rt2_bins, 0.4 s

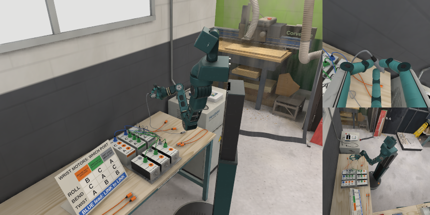R 468 -312 431, 79 -47 -40, -50 -87 3, 15, tips 0 -16 150, 14 8 151, -13 8 151. Base. Camera -25 1326 1252, 22 -85 -48, -97 -24 -2

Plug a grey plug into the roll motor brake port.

0 125 132 104 133 141 125 255 128 128 128 128 128 128 128 128 128 128 128 128
